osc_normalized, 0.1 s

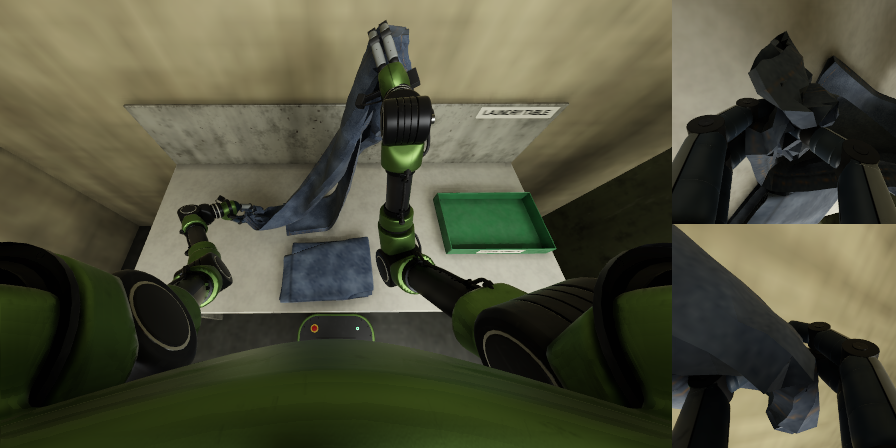R 661 -90 740, 91 24 34, -41 41 81, 0, tips 0 -6 141, 12 10 145, -12 10 145. L 584 378 113, 29 -42 -86, 49 -71 51, 0, tips 0 7 141, 12 -10 145, -12 -9 145. Base. Head 0 63. Camera 99 2 984, 45 0 -89, 0 -100 0

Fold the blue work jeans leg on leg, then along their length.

[0.000, 0.000, 0.000, 0.000, 0.000, 0.000, 0.99, 0.000, 0.000, 0.000, 0.000, 0.000, 0.000, 0.000, 0.000, 0.000, 0.000, 0.000, 0.000, 0.000, 0.000, 0.000, 1.00, 0.000, 0.000, 0.000, 0.000, 0.000, 0.000, 0.000, 0.000, 0.000, 0.000, 0.000, 0.000, 0.000, 0.000]
